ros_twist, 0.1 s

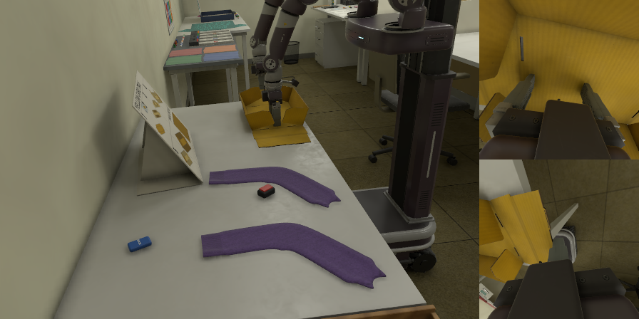R 469 -325 27, 0 36 -93, 0 -93 -36, 0. L 469 44 15, 0 0 -100, 0 -100 0, 94. Base. Camera 673 1447 556, -3 -89 -45, -99 8 -8

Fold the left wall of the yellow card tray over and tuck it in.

right_twist: {linear: {x: -0.001, y: 0.018, z: 0.043}, angular: {x: -0.31, y: 0.02, z: 0.01}}
right_gripper: {position: 0.000}
left_twist: {linear: {x: 0.000, y: 0.000, z: 0.000}, angular: {x: 0.00, y: 0.00, z: 0.00}}
left_gripper: {position: 0.094}
cmd_vel: {linear: {x: 0.000, y: 0.000}, angular: {z: 0.00}}
